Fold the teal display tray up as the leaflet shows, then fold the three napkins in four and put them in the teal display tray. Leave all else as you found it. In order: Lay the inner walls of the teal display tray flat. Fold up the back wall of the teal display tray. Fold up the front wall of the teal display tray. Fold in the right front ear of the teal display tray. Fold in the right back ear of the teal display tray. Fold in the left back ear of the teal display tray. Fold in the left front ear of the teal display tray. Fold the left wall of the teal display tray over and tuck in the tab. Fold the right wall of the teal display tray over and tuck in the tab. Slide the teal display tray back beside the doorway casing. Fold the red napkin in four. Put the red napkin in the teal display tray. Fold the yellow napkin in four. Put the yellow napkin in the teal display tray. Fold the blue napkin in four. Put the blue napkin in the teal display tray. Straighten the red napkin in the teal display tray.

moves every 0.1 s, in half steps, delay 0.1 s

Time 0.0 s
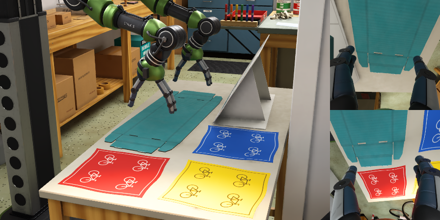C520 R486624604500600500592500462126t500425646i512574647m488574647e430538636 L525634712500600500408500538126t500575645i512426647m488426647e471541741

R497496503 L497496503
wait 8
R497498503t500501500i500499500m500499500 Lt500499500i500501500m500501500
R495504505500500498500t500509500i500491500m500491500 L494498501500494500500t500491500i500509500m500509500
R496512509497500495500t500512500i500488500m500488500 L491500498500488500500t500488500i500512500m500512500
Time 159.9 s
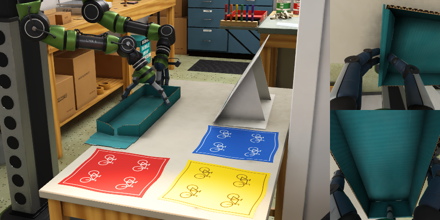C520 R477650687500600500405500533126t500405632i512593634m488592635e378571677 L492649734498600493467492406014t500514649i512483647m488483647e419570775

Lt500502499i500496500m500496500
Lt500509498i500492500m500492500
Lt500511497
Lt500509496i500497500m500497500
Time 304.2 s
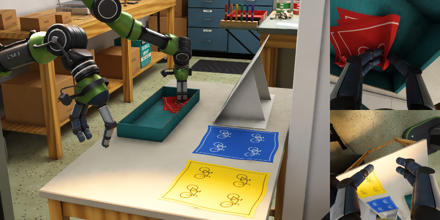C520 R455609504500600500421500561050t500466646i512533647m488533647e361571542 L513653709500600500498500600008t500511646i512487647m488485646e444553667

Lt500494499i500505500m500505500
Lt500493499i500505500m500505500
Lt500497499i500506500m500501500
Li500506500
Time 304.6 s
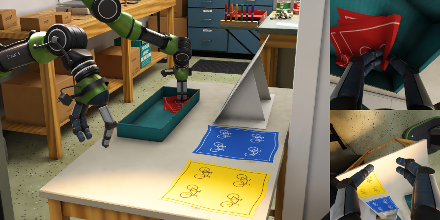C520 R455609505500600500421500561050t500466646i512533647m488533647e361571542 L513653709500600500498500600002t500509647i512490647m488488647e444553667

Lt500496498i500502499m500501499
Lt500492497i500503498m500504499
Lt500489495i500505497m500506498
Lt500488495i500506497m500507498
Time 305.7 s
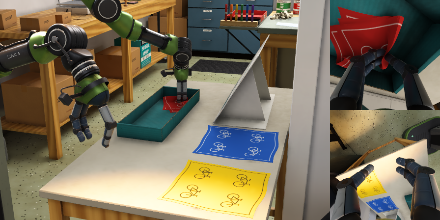C520 R455609505500600500421500561050t500466646i512533647m488533647e361571542 L513654709500600500497500600000t500507646i512492646m488490646e444553667

L492494491500502500500
L491484485500504500500
L490474481500506500500
L490468478500508500500
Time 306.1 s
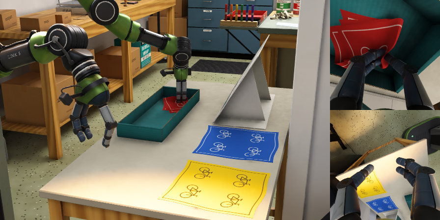C520 R455609505500600500421500561050t500466646i512533647m488533647e361571542 L513652708500600500499500600000t500505646i512492647m488490646e440556665

L490466478500508500500
L492466477500508500500
L492466477500508500500
L492468477500508500500
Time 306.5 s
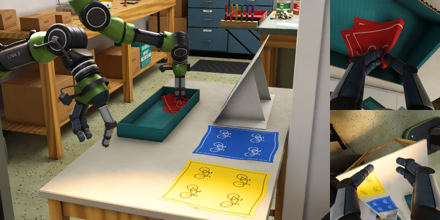C520 R455609505500600500421500561050t500466646i512533647m488533647e361571542 L512646704500600500504500600000t500505646i512492647m488490646e433560661

L489468476498508500500
L489468476498508500500
L489470476500508500500
L490470478500508500500
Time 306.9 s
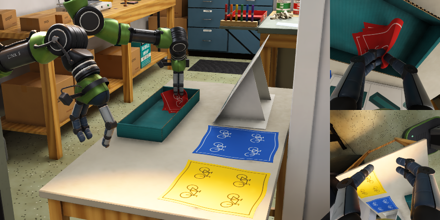C520 R455609505500600500421500561050t500466646i512533647m488533647e361571542 L510642700500600500508500600000t500505646i512492647m488490646e429563659

L490470478500508500500
L492468477500508500500
L491470475500508500500
L491470475500508500500
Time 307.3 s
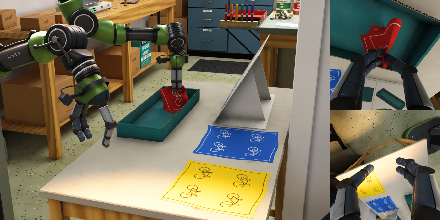C520 R455609505500600500421500561050t500466646i512533647m488533647e361571542 L509636696500600500514500599000t500505646i512492647m488490646e424565657

L492472477500508500500
L492472477500508500500
L492470477500508500500
L491468475500508500500
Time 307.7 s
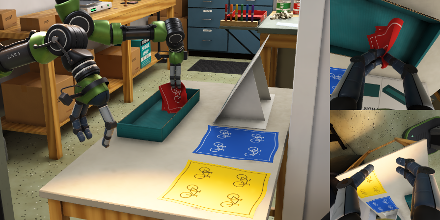C520 R455609505500600500421500561050t500466646i512533647m488533647e361571542 L508632692500600500518500598000t500505646i512492647m488490646e421566655

L489468476500508500500
L489470476500510500500
L489470476498510500500
L489470476498510500500
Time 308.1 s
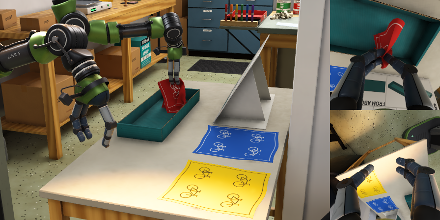C520 R455609505500600500421500561050t500466646i512533647m488533647e361571542 L507626688500600500524500597000t500505646i512492647m488490646e417567653

L490470478500508500500
L490470478500508500500
L489470476500508500500
L489470476500508500500
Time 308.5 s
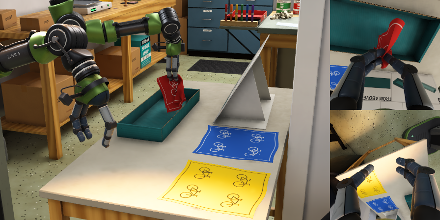C520 R455609505500600500421500561050t500466646i512533647m488533647e361571542 L505622684500600500528500596000t500505646i512492647m488490646e415568653

L489472476500508500500
L492476481500506500500
L493482485500506500500
hold
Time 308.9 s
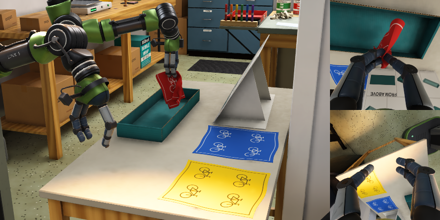C520 R455609505500600500421500561050t500466646i512533647m488533647e361571542 L504617680500600500532500595000t500505646i512492647m488490646e413569651

L495494497
hold
hold
hold
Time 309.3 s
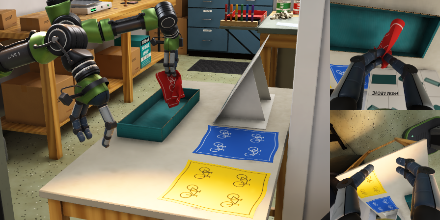C520 R455609505500600500421500561050t500466646i512533647m488533647e361571542 L504617680500600500533500594000t500505646i512492647m488490646e412569651

hold
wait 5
L497498493
L493498485498500500500
L486500470
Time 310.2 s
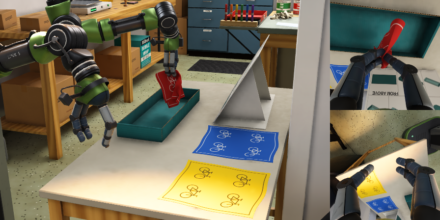C520 R455609505500600500421500561050t500466646i512533647m488533647e361571542 L504617679500600500533500594000t500505646i512492647m488490646e412569651

L482500461
L479500453498500500500
L481498451
L478498449496500501500
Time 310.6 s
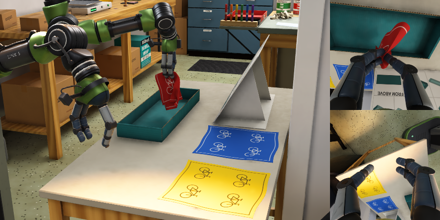C520 R455609505500600500421500561050t500466646i512533647m488533647e361571542 L501617672500600499533501594000t500505646i512492647m488490646e410569650

L478496449
L478496449
L478498449498500502500
L481498451496500503500
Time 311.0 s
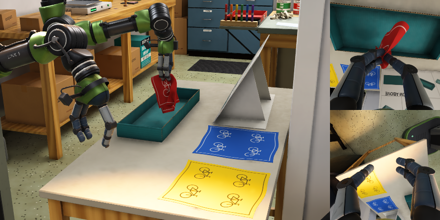C520 R455609505500600500421500561050t500466646i512533647m488533647e361571542 L498616663499600498533502594000t500505646i512492647m488490646e407570648

L481498451
L481500451
L480500449498500500500
L480500449496500501500
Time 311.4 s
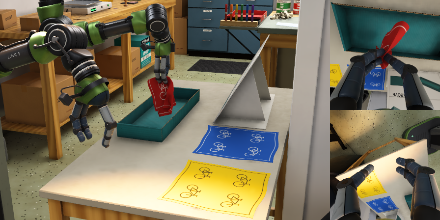C520 R455609505500600500421500561050t500466646i512533647m488533647e361571542 L495617655498600497533504594000t500505646i512492647m488490646e405570647

L480498449
L480498449
L479498451498500500500
L479498451496500501500
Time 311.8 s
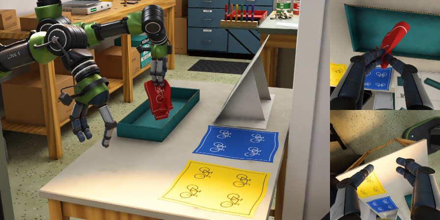C520 R455609505500600500421500561050t500466646i512533647m488533647e361571542 L492616646498600495533505594000t500505646i512492647m488490646e403570647

L479498451
L484498458
L486498470
hold
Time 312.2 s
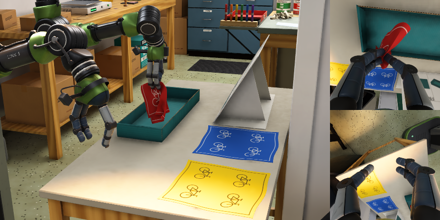C520 R455609505500600500421500561050t500466646i512533647m488533647e361571542 L489616638498600494533506594000t500505646i512492647m488490646e401571646

L495500495
hold
hold
hold
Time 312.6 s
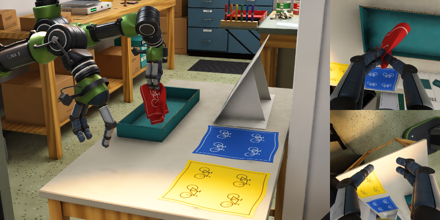C520 R455609505500600500421500561050t500466646i512533647m488533647e361571542 L489617636498600494533507594000t500505646i512492647m488490646e401571646

L498498500
hold
hold
hold
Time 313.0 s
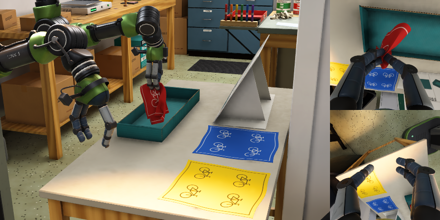C520 R455609505500600500421500561050t500466646i512533647m488533647e361571542 L489616636498600494533507594000t500505646i512492647m488490646e401571646

hold
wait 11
L499504504500498500500
L501508508500496500500
L505516513500492500500
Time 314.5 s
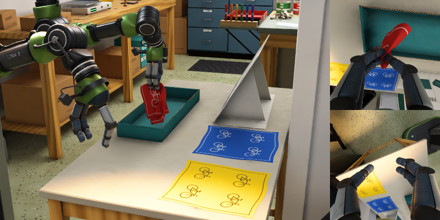C520 R455609505500600500421500561050t500466646i512533647m488533647e361571542 L489617637498600494533507594000t500505646i512492647m488490646e401571646

L507520517500490500500
L508524523500488500500
L509524525500488500500
L511526526500488500500
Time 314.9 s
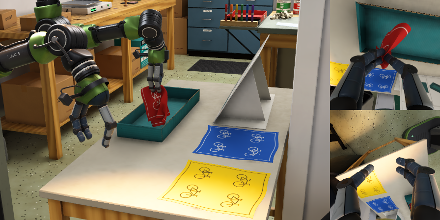C520 R455609505500600500421500561050t500466646i512533647m488533647e361571542 L490620639498600494528507596000t500505646i512492647m488490646e402570646

L511526526500488500500
L511524528500488498500
L511522528500490498500
L510520531500490500500
